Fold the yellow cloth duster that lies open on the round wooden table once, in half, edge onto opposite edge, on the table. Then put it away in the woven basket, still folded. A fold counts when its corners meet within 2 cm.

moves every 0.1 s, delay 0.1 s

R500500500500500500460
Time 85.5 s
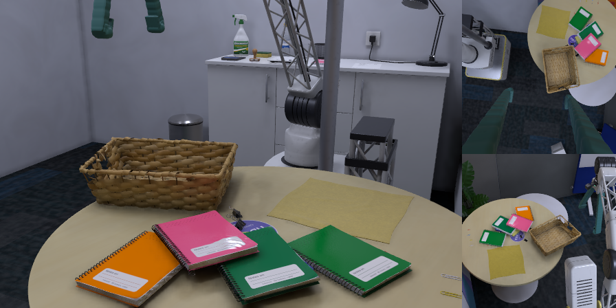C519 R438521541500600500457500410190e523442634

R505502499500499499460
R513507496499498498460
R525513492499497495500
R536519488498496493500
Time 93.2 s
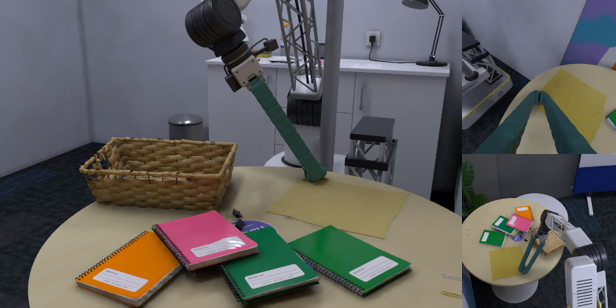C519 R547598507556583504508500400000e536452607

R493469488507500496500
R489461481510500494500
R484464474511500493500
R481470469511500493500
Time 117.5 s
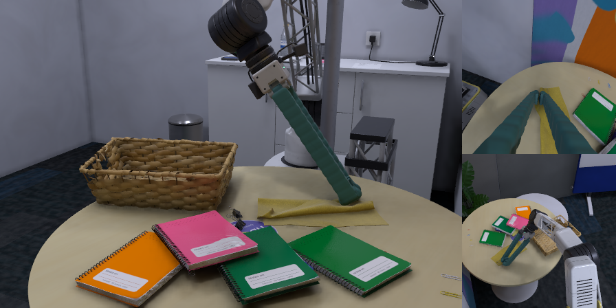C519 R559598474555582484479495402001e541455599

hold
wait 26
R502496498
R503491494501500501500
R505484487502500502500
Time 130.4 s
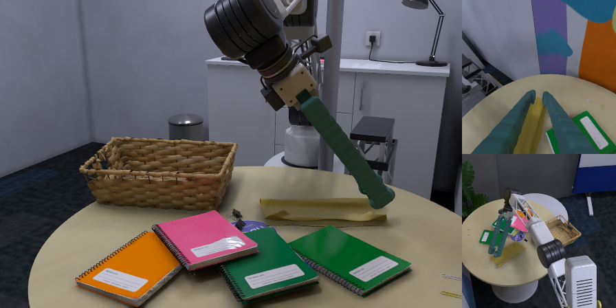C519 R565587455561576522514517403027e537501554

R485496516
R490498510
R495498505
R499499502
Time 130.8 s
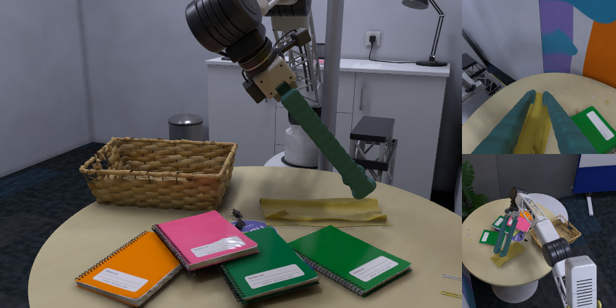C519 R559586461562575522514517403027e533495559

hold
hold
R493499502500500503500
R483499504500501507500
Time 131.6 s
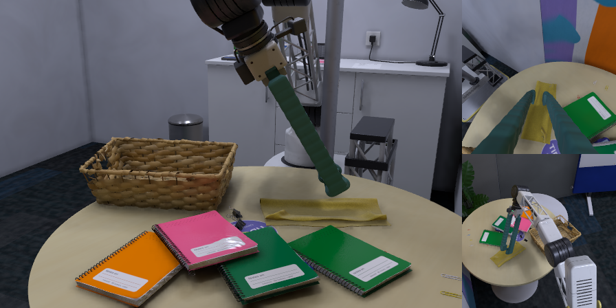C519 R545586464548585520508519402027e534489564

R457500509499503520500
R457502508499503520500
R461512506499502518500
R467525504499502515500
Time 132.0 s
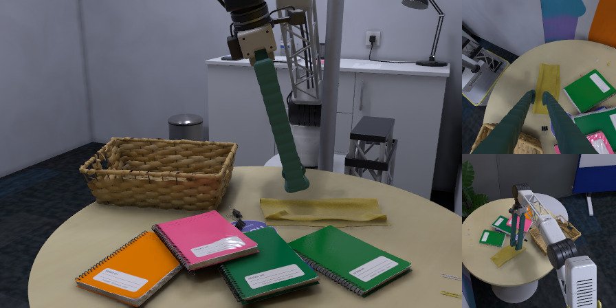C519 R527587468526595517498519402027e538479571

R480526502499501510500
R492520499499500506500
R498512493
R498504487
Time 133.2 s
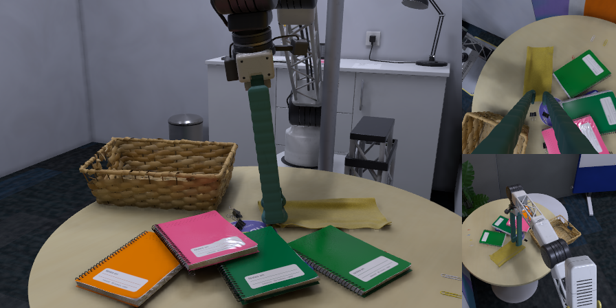C519 R517598455515598517495518402027e538490561

hold
hold
hold
R501491502
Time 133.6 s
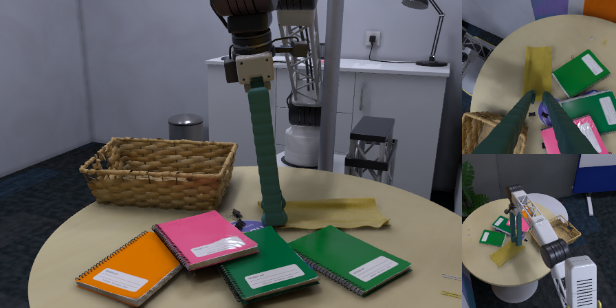C519 R517598455515598516495517402026e538491561

R505482504500500499500
R518474512500499496500
R531474521500499492500
R539478527499499490500
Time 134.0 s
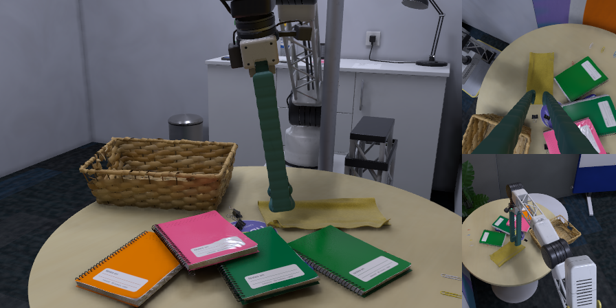C519 R523591458518597516496517402027e539488563

R542487529499498490500
R540502529500498491500
R533515525501499493500
R519521516
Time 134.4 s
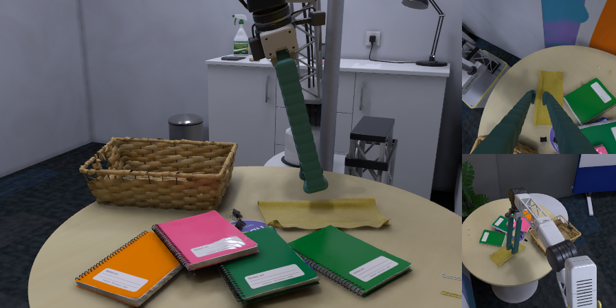C519 R540588470530594515501516401027e543474575

R507520508501500499500
R501516506
R500511507
R499506508
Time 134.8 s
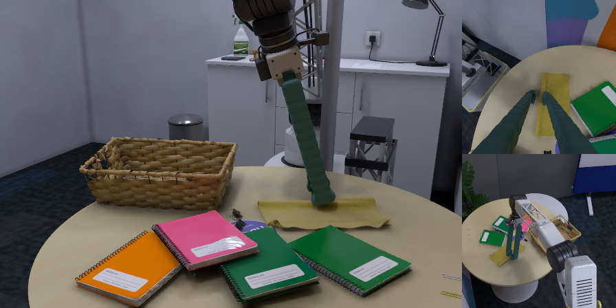C519 R543596473531593517501517401027e544472577

R499502509
R500500508
R500500507
R500500505
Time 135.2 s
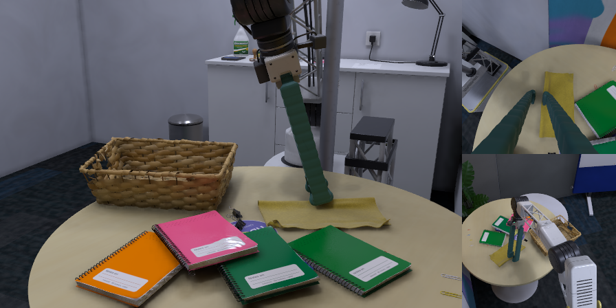C519 R543597477532593516501517401027e544469580

R500499505
hold
hold
hold
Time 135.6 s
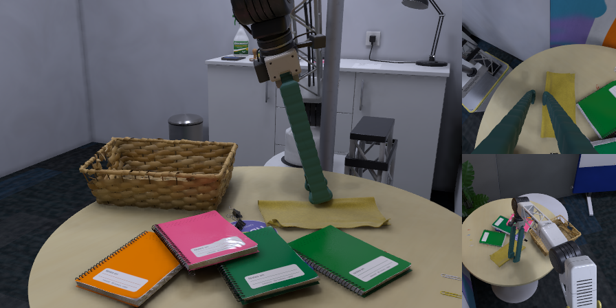C519 R543597478531594516501517401027e545468581

R501491500500500500511
R503483498
R511477489498500497500
R520477478497500493500
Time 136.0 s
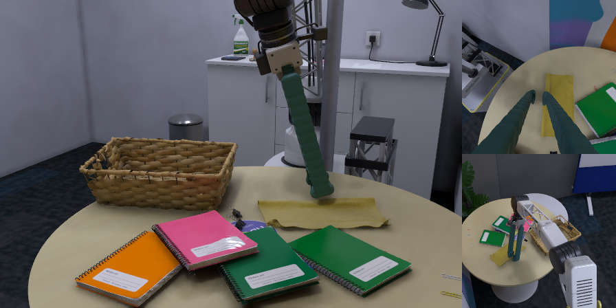C519 R544592477532593516501517401027e545467582

R527484472496501490500
R532495468494501488500
R533499466494501487500
R533499466494501487500
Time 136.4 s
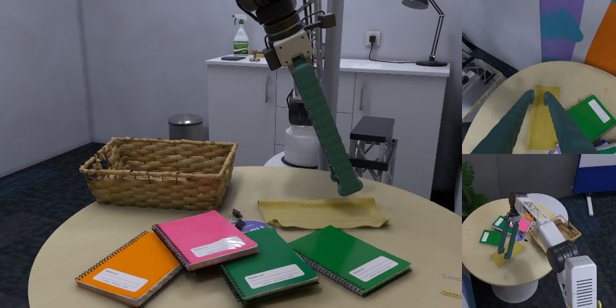C519 R556587465544589510502510400038e545471578

R532502466493502487500
R531506468493502488500
R523516476496502492500
R514525486498501496500
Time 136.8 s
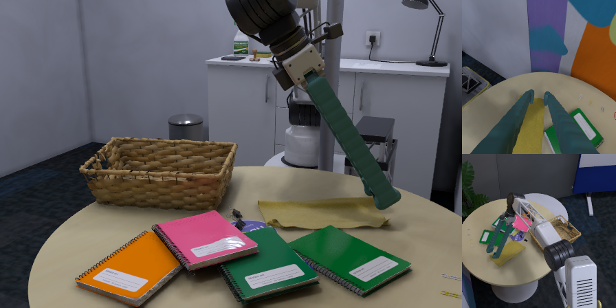C519 R569589451557582503502502400038e543478571

R506522494
R501516498
R500507500
hold
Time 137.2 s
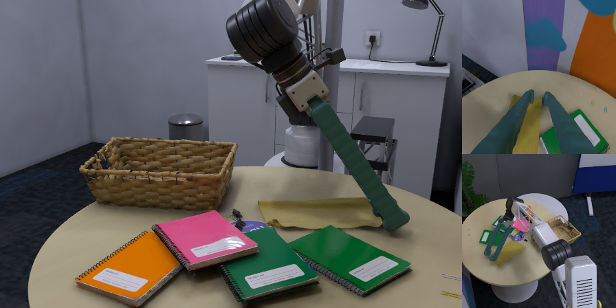C519 R571598448559581502502501400038e542482567

hold
R500500500500500501463
R500500500
hold
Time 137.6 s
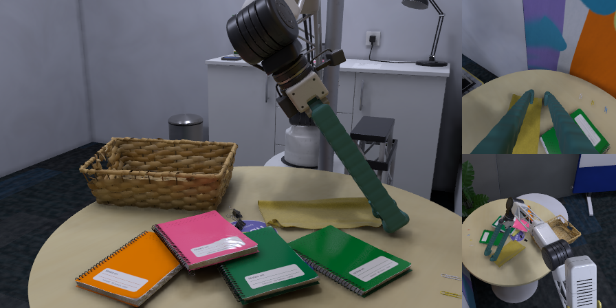C519 R571598448558581501502501400038e543482567

hold
hold
hold
hold
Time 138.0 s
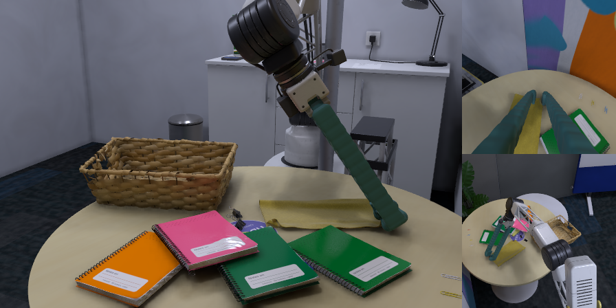C519 R571598448558581501502501400018e543482567

hold
hold
hold
hold
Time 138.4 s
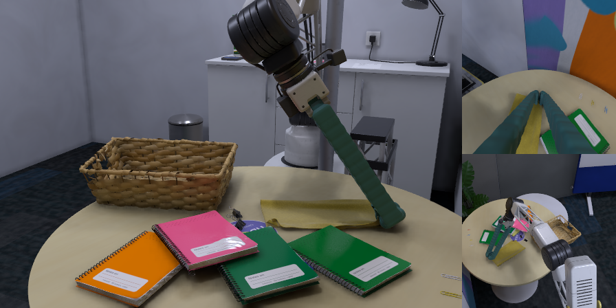C519 R571598448558581501502501400001e543482567

hold
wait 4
R499499501
hold
hold
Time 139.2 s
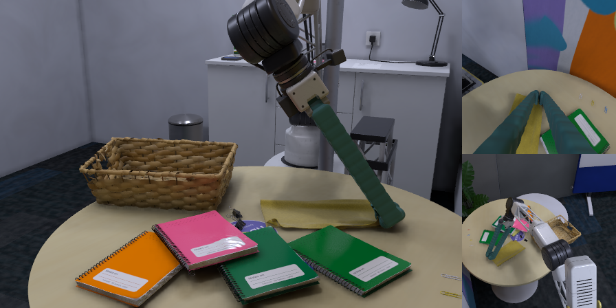C519 R571598448558581501502501400001e543482567

hold
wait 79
R500497501
R500496502
R500496505
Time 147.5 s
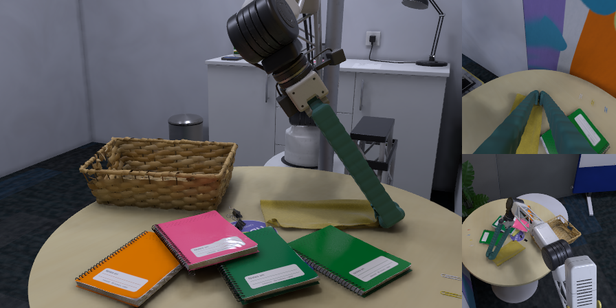C519 R571597448558581501502501400001e543482568

R500498509
R500499512
R500500513
R499499511
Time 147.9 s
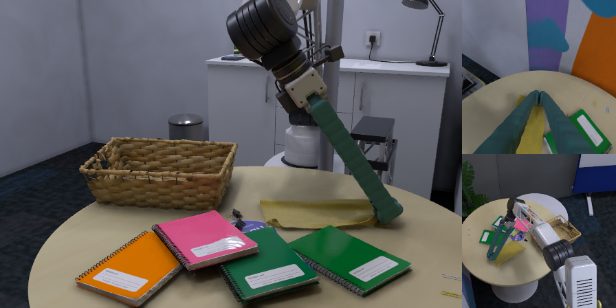C519 R571597451558581501501500400001e543479570

R499499509500500500500
R500500505
hold
hold
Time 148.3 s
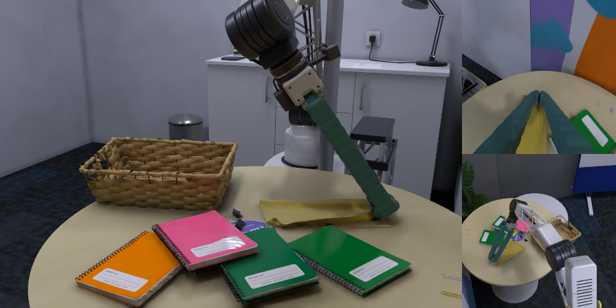C519 R571596455559581501501500400001e543476573

hold
hold
hold
hold
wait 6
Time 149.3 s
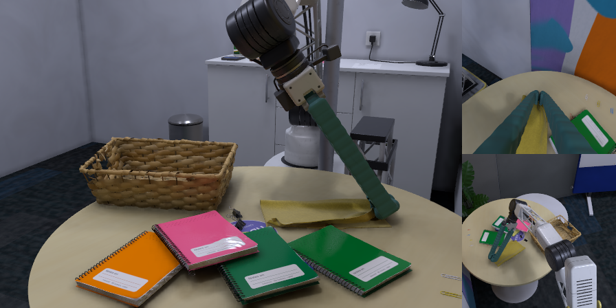C519 R571597455558581501501500400001e543476573

hold
hold
hold
hold
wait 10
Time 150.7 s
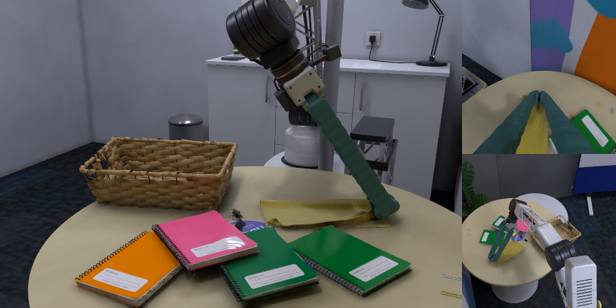C519 R571597455558581501501500400001e543476573

hold
hold
hold
hold
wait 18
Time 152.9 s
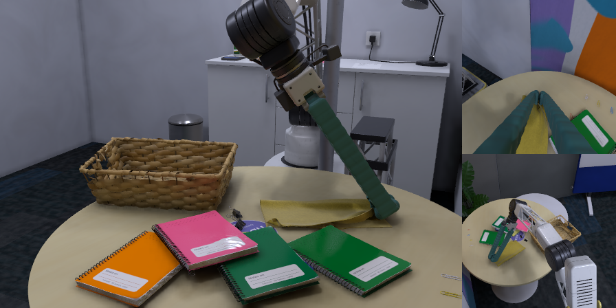C519 R571597455558581501501500400001e543476573

hold
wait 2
R500498501
R499495502
R497490503
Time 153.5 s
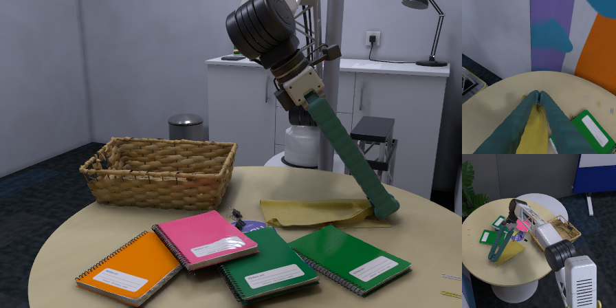C519 R571596455558581501501500400001e543476573

R496483506
R494477508
R492475510
R491478512
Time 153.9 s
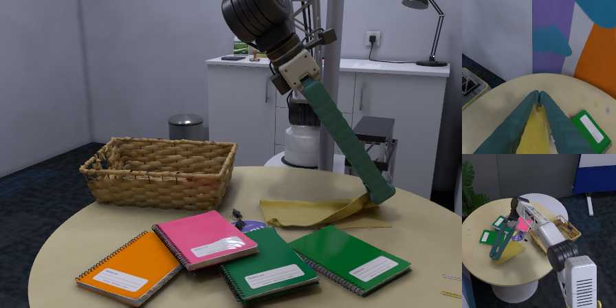C519 R569588458558581501501500400001e543473576

R490481515500500499500
R489485517
R492496516
R497507513
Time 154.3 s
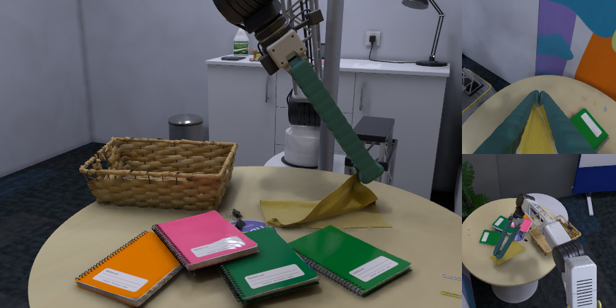C519 R564581464559581500501499400001e541467583

R500510508
R501508505
R501504502
hold
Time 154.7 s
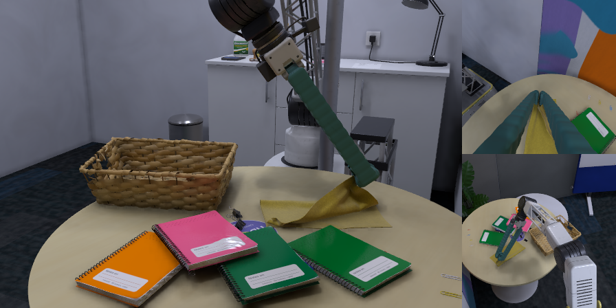C519 R564585467559580500501500400001e541466585

R500500500
hold
hold
hold
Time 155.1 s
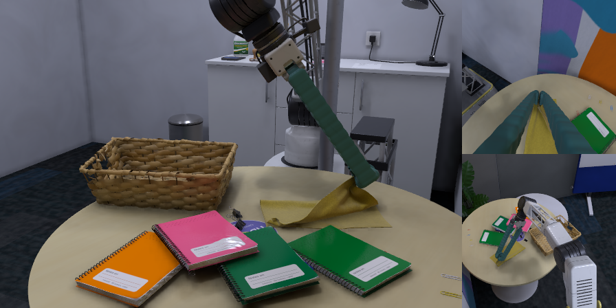C519 R564585467559581501501500400001e541466585

hold
hold
hold
hold
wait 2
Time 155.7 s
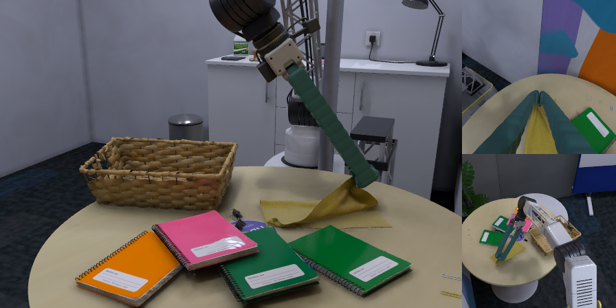C519 R564585467559581501501500400001e541466585

hold
hold
hold
hold
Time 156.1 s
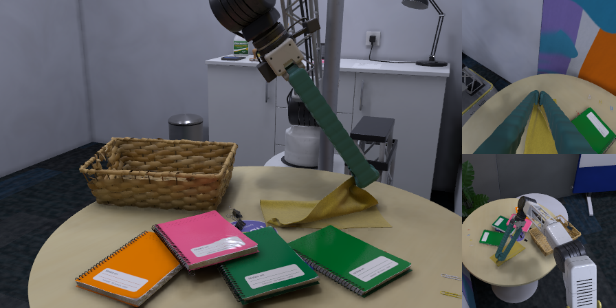C519 R564585467559581501501500400001e541466585

hold
hold
hold
hold
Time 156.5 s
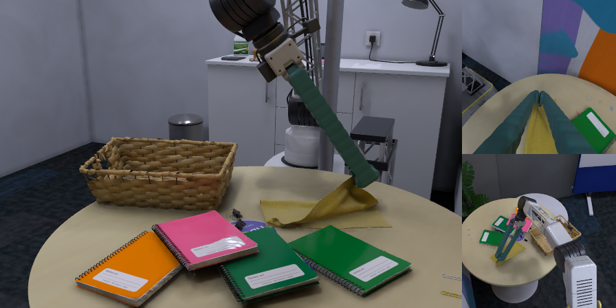C519 R564585467559581501501500400001e541466585

hold
hold
hold
hold
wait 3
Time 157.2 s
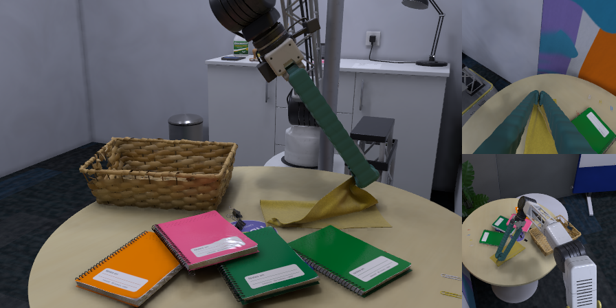C519 R564585467559581501501500400001e541466585

hold
hold
hold
hold
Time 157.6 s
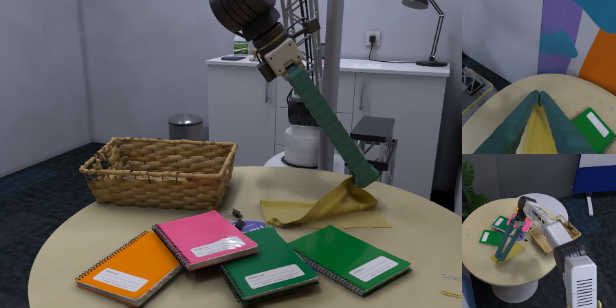C519 R564585467559581501501500400001e541466585

hold
hold
hold
hold
